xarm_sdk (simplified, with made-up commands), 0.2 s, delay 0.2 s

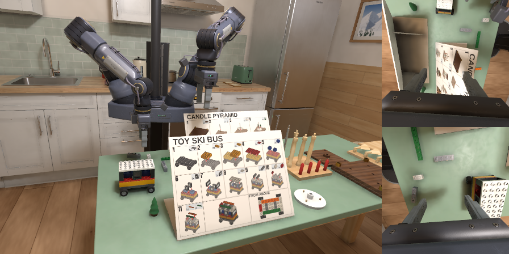R 424 5 908, 0 0 -100, 96 28 0, 82. L 471 239 1095, 0 0 -100, -97 -25 0, 78. Base. Camera 1308 158 1298, -94 5 -34, 3 100 6
right.set_servo_cartesian([423.8, 5.0, 907.6, 179.9, 0.1, 106.2])
right.set_gripper_position(632)
left.set_servo_cartesian([471.2, 239.2, 1094.9, -179.8, -0.3, -75.4])
left.set_gripper_position(601)
base.move(0.0, 0.0, 0.0)

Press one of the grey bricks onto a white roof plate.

right.set_servo_cartesian([403.5, 88.7, 851.1, 180.0, 0.1, 106.7])
left.set_servo_cartesian([437.6, 328.5, 1098.7, -180.0, 0.0, -75.4])
base.move(-0.1, -0.2, 0.0)
